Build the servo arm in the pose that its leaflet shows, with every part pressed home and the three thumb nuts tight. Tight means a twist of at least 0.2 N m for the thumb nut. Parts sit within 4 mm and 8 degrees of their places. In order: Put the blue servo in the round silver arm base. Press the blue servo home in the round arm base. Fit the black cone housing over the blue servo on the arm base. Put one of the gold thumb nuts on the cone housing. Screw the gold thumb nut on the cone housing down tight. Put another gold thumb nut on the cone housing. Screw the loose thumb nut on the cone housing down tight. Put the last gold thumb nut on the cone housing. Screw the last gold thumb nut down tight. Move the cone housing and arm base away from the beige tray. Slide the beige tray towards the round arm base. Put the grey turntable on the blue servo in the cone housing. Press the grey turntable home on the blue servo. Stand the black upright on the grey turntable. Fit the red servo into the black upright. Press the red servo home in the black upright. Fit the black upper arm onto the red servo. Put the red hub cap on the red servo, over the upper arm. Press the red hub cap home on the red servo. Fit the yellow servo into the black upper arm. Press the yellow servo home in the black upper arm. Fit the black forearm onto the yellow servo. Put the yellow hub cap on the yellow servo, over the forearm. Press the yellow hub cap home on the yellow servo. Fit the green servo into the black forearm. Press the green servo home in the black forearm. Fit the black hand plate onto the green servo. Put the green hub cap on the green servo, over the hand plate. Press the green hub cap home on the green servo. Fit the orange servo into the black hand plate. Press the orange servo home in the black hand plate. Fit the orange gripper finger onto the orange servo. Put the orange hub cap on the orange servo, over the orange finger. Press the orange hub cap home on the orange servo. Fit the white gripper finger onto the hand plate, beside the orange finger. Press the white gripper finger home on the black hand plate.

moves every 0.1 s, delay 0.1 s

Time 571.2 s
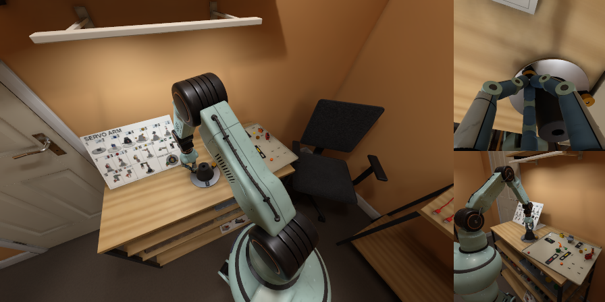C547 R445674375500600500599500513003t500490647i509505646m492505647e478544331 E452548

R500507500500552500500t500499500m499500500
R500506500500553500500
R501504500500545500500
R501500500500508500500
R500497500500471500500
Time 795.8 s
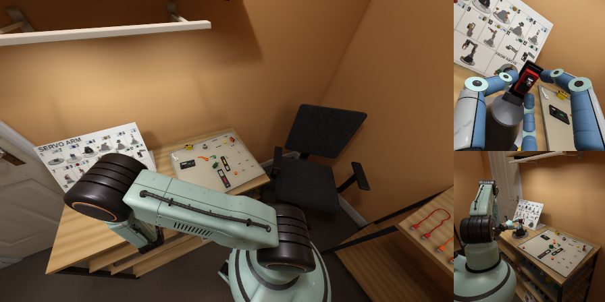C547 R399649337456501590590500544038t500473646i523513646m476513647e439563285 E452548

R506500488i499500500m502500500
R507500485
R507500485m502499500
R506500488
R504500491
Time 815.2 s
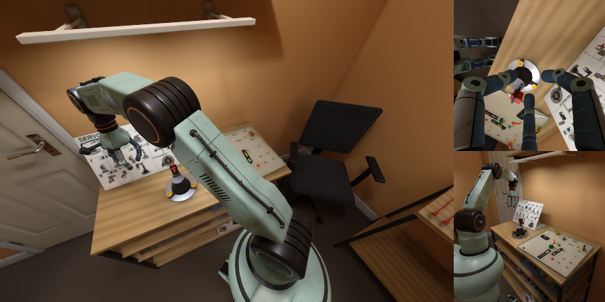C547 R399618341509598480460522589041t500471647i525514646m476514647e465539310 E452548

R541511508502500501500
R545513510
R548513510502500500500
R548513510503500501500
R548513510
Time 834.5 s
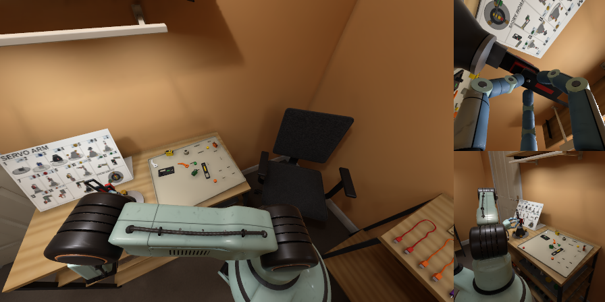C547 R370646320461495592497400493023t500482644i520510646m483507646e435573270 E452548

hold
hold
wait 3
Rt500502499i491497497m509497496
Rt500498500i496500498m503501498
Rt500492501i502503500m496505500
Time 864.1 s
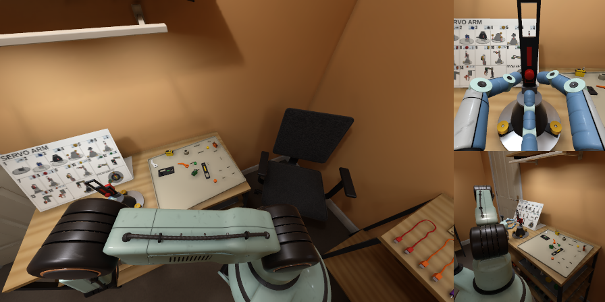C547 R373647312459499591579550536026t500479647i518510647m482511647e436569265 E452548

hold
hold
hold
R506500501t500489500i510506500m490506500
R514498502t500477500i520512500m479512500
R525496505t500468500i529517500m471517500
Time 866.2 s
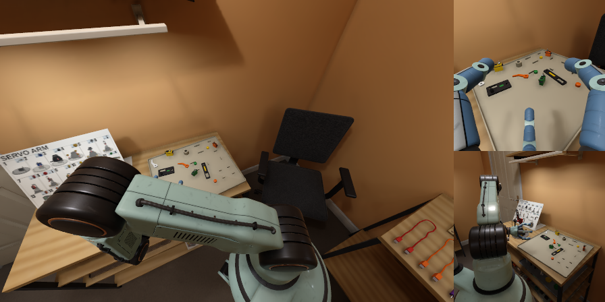C547 R431648333521514597579556475111t500436647i555532647m445532646e442556277 E452548

R529505502496517503500
R527506500496517503500
R526506498496518503500
R525505497496518503500
R523505495496517503500
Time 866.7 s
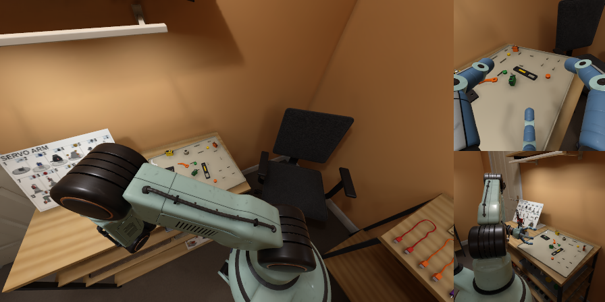C547 R448652334550523583562557447111t500436647i555532647m445532646e444554283 E452548

R523505494497517503500
R522506492497517504500
R520506491496517504500
R517505489496517504500
R515505488497517504500
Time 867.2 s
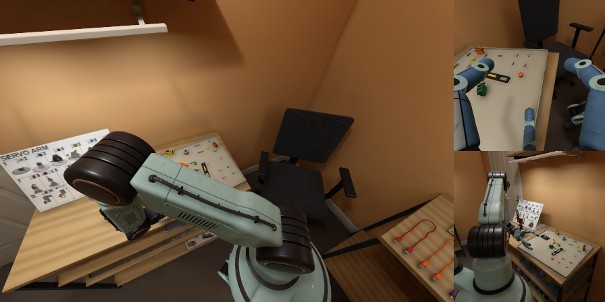C547 R461655329571532562538556427111t500436647i555532647m445532646e445553289 E452548

R514505487497517504500
R513505486497517504500
R511505486497516504500
R509505485497517505500
R507504485497517505500
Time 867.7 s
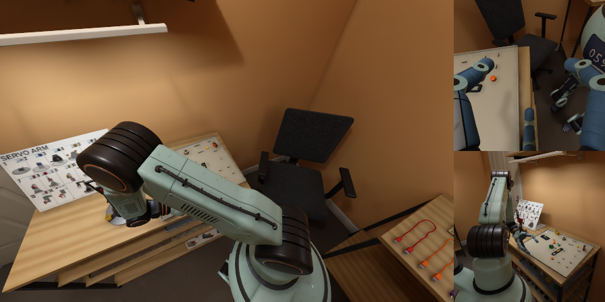C547 R469658321584541536509554416111t500436647i555532647m445532646e448551294 E452548

R505504484497517504500
R503504484497517504500
R501504484498517505500
R499504484498518505500
R498503484498517505500
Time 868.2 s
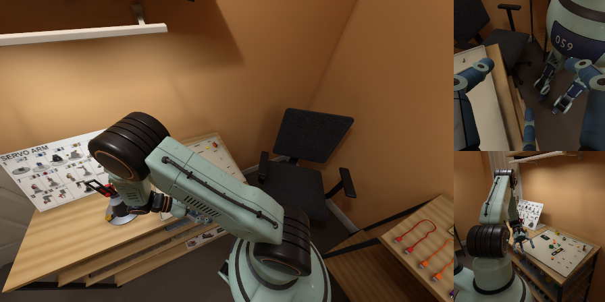C547 R471661311587550506477550416111t500436647i555532647m445532646e450550299 E452548

R496503485498517505500
R494502485497517505500
R491502486497517505500
R490502487498518505500
R489501488499517505500
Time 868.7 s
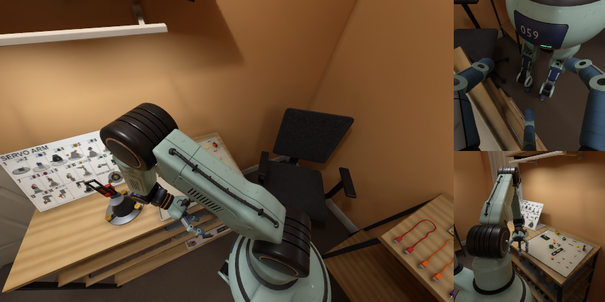C547 R468662301579557477447543427111t500436647i555532647m445532646e454548304 E452548

R487500489498517505500
R485500490498517505500
R483500492499517505500
R482500493499518505500
R482499494498518505500
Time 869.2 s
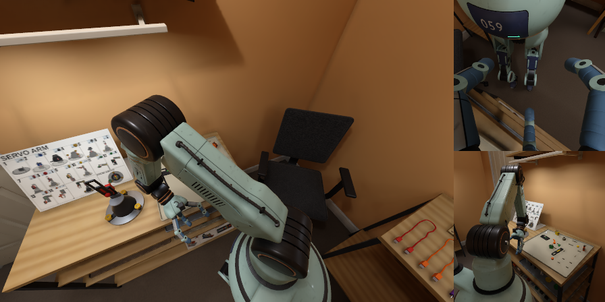C547 R459663295562563453423536447111t500436647i555532647m445532646e457546308 E452548

R481498495498517505500
R479498497499517505500
R478497499499517504500
R478496500498517504500
R477496502498517505500
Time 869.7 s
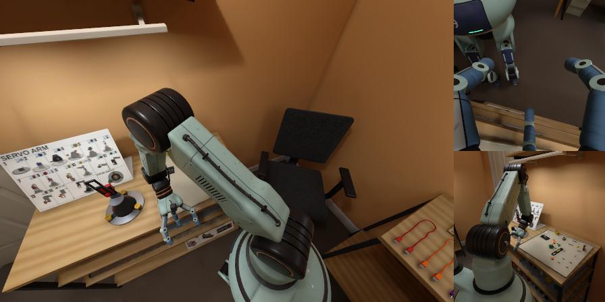C547 R448662292538566435408528474111t500436647i555532647m445532646e461545312 E452548

R476496504499518505500
R476495507499518505500
R476494508499517505500
R476493510499517505500
R476493512499517505500
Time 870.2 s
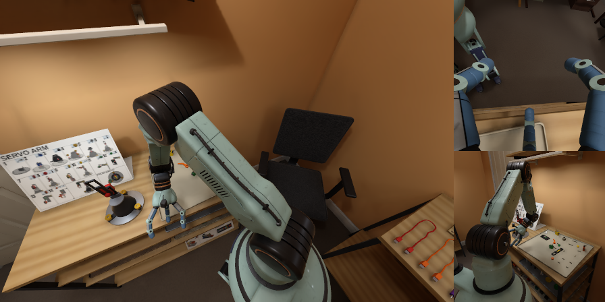C547 R434659295510567426402519505111t500436647i555532647m445532646e465543316 E452548

R476492514499518505500
R477492515499518504500
R478491518499517504500
R478491519499517505500
R478490521498517505500
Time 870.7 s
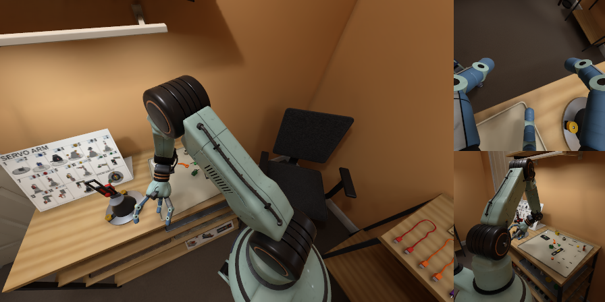C547 R420655303480565427408512536111t500436647i555532647m445532646e469541319 E452548

R479489523498517505500
R480488525499518505500
R482488525499517504500
R483488528499517504500
R484488529498517505500
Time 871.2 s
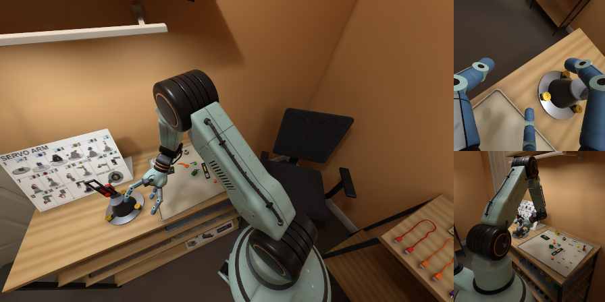C547 R407648316452560436423507563111t500436647i555532647m445532646e473539321 E452548

R485487531498518505500
R487487531499517504500
R487486531499517505500
R485487530498516505500
R478492522499512503500
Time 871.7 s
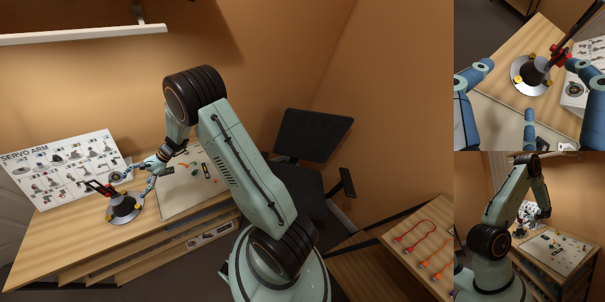C547 R399641333430554454447504585111t500436647i555532647m445532646e477538324 E452548

R470496514499509502500
R461501503500505502500
R457506495500503501500
R461507492
R467507492
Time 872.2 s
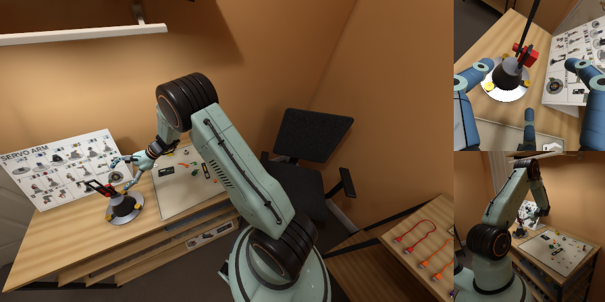C547 R381640340422550463459504591111t500436647i555532647m445532646e471543323 E452548

R479506494
R490504496
R496502498
hold
hold
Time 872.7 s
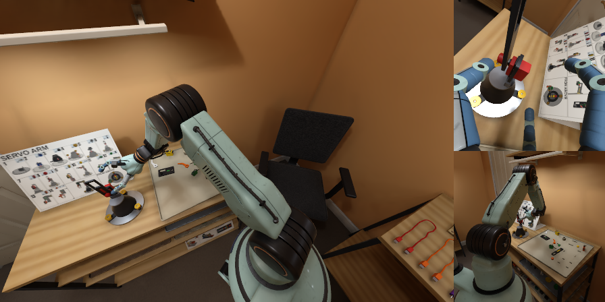C547 R371642337422550464460504591111t500436647i555532647m445532646e466547322 E452548

hold
R499501498
R497502496501499501500
R494503494502499501500
R491504493
R490506493501500500500
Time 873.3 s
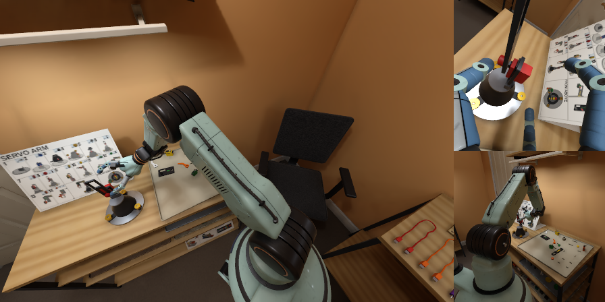C547 R369643336421550464459502591111t500436647i555532647m445532646e465548321 E452548

R490507494
R491505496
R494503498
R497502499
hold
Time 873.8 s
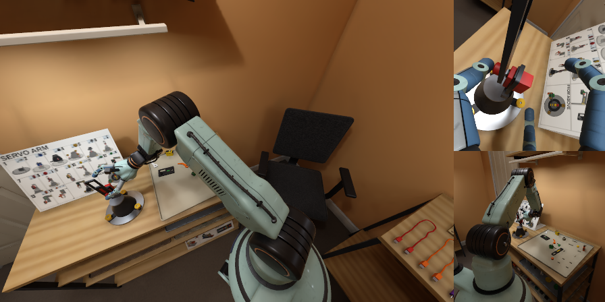C547 R365646333422550464459501591111t500436647i555532647m445532646e462551320 E452548

hold
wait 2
R500500501
R499500502
R499500503499500500500
R499501503498500499500
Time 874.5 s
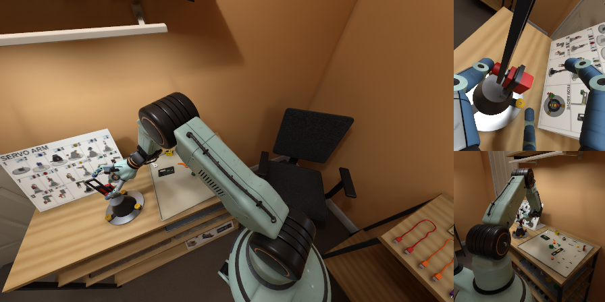C547 R364646333421550464459501591111t500436647i555532647m445532646e461551320 E452548

R499501503497500499500
R499501503496500498500
R499501503496500498500
R500500500501500501500
Rt500502500
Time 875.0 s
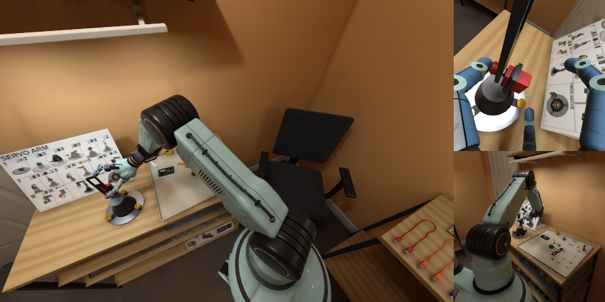C547 R364647335423550461459507591113t500434647i555532647m445532646e461553322 E452548

Rt500503500
hold
R500500500
Rt500503500
Rt500501500i496498500m505497500
hold
Ri496498500m505497500
Ri496498500m505497500
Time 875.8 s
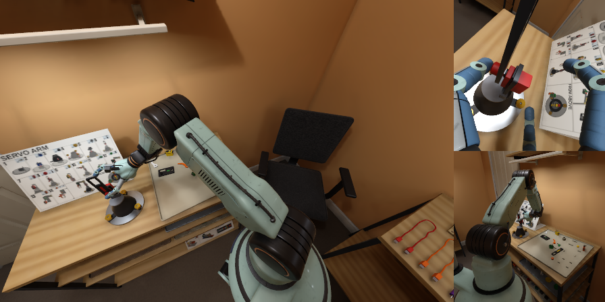C547 R364646334422550462459505591107t500435646i553530647m448530646e461553322 E452548

Ri496497500m505497500
Ri496497500m505497500
Ri496497500m505497500
Ri496498500m505497500
Ri496498500m504497500
Ri496498500m504497500
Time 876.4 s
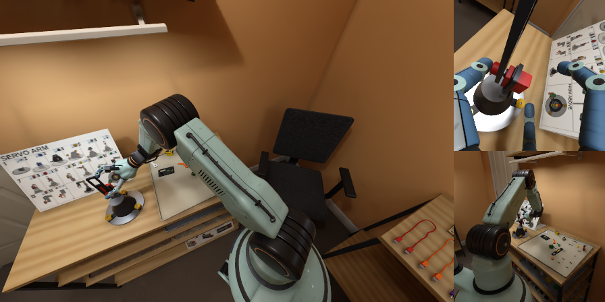C547 R364646334422550462459505591095t500435646i545526647m457525646e461553322 E452548

Ri496498500m504497500
Ri496498500m504498500
Ri496498500m504498500
Ri496498500m504498500
Ri496498500m504498500
Ri496497500m504498500
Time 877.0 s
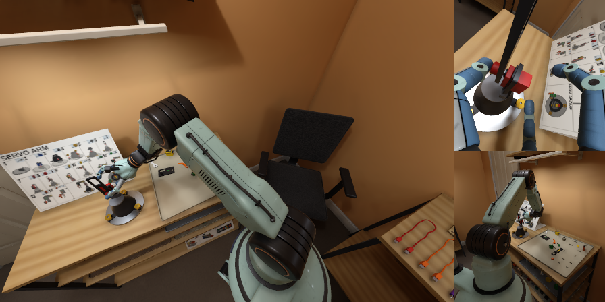C547 R364646334422550462459505591086t500435646i539523647m464521646e461553322 E452548

Ri496497500m504498500
Ri496497500m504498500
Ri495498500m504498500
Ri495498500m504498500
Ri495498500m504498500
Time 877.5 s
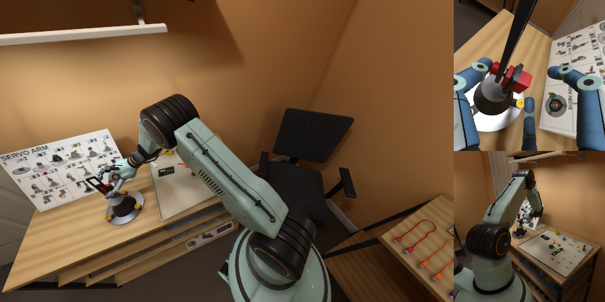C547 R364646334422550462459505591077t500435646i533519647m469518646e461553322 E452548

Ri496497500m504498500
Ri496497500m504498500
Ri496497500m504498500
Ri495498500m504497500
Ri495498500m504497500
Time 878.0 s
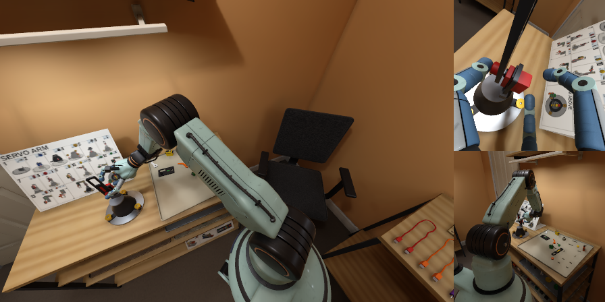C547 R364646334422550462459505591067t500435646i527515647m475515646e461553322 E452548

Ri495498500m504498500
Ri496497500m504498500
Ri496497500m504498500
Ri496497500m504498500
Ri495497500m504498500
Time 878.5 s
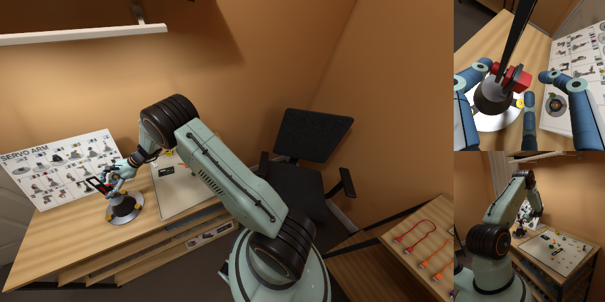C547 R364646334422550462459505591058t500435646i520512647m481511647e461553322 E452548

Ri495497500m504497500
Ri495497500m504497500
Ri495497500m504497500
Ri495497500m504498500
Ri495497500m505498500
